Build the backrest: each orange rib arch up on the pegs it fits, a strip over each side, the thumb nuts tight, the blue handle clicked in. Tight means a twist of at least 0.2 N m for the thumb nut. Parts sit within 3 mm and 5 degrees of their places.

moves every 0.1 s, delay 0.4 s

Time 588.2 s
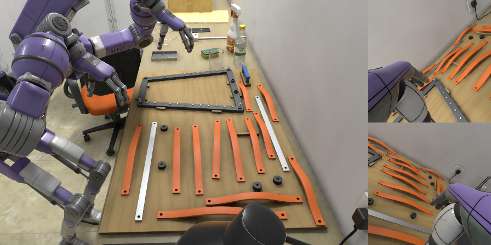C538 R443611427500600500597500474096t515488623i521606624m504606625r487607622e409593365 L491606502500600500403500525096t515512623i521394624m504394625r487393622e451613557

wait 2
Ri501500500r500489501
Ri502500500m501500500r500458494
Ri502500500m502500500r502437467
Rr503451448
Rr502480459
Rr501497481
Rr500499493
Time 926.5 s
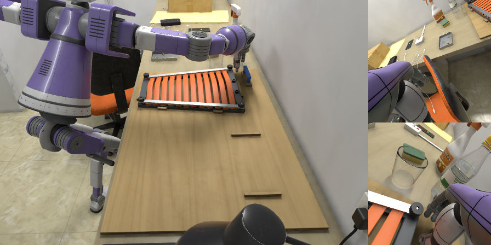C538 R565664573499600495513505599031t515524624i524570625m506570625r490540566e513605502 L342625626499600500410500456096t515512623i521394624m504394625r487393622e276573558

R471504521m501504502e501498504
R496503522m501504502
R514500517
R534500507m500499500
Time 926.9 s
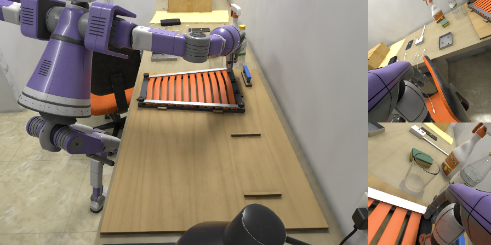C538 R555663570501600495515504599028t515524624i523568625m505566623r490540566e511601490 L342624626499600500410500456096t515512623i521394624m504394625r487393622e276573558

R547499497m500499500
R542500488
R524501482
R503500481
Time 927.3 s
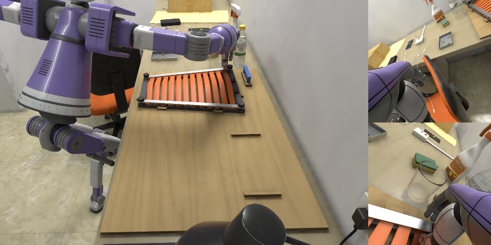C538 R550664578499600495513505599031t515524624i524570625m507570626r490540566e512602494 L342625626499600500410500456096t515512623i521394624m504394625r487393622e276573558

R486500483
R466500492
R452500502
R453502514
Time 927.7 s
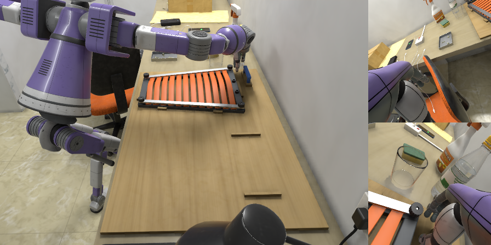C538 R565664573499600495513505599031t515524624i524570625m507570626r490540566e513605502 L342624626499600500410500456096t515512623i521394624m504394625r487393622e276573558

R470504521m501505501
R497502521
R514500517m500501500
R535500507
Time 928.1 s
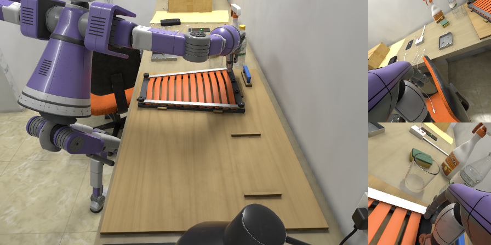C538 R552663570500600495514504599028t515524624i523569625m506565624r490540566e511601490 L342624626499600500410500456096t515512623i521394624m504394625r487393622e276573558

R547500498e504507531
R541500487e503503520
R523500482e501499503
R503500480
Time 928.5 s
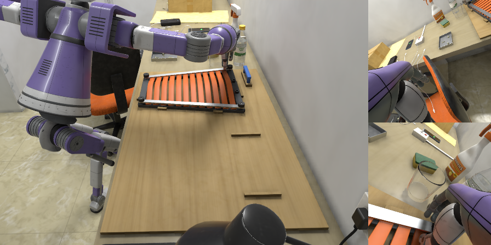C538 R552664578499600495513505599031t515524624i524570625m507570625r490540566e511603494 L342624626499600500410500456096t515512623i521394624m504394625r487393622e276573558

R487499483
R466500492
R452500503
R455502514
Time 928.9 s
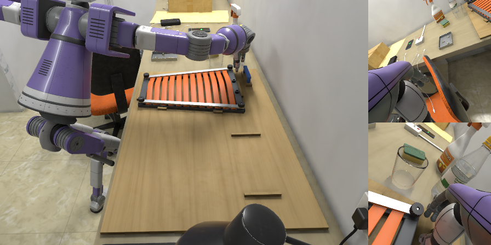C538 R565664574499600495513505599031t515524624i524570625m506570625r490540566e513605502 L342625626499600500410500456096t515512623i521394624m504394625r487393622e276573558

R471504521
R496503521m501505502
R512501517500499501500m500501500
R523500512503493500500
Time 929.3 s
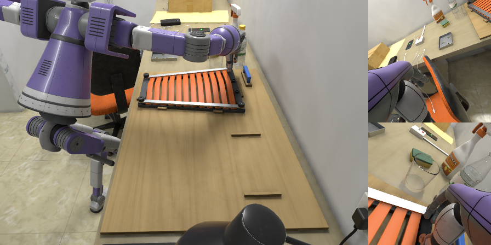C538 R555663570501600495514504599028t515524624i523568625m505566624r490540566e511601490 L342624626499600500410500456096t515512623i521394624m504394625r487393622e276573558

R526500508505485500500
R519501504504476500500
R508501502502472500500
R501500501501480499500
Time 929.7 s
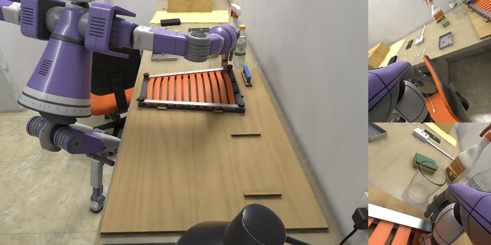C538 R551664578499600495512505599031t515524624i524570625m507570625r490540566e512603494 L342624626499600500410500456096t515512623i521394624m504394625r487393622e276573558

hold
hold
hold
R500500500500503500500
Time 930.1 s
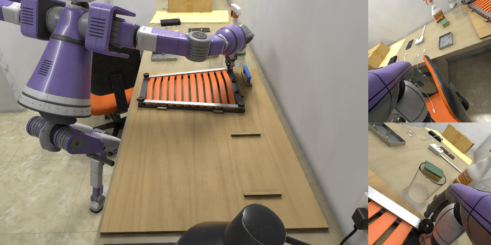C538 R557664580499600500479500598031t515524624i524570625m506570625r490540566e512608507 L342624626499600500410500456096t515512623i521394624m504394625r487393622e276573558

R500500500500508500500
R500500499499522500500e500491476
R502500498499533500500
R510499494498525500500
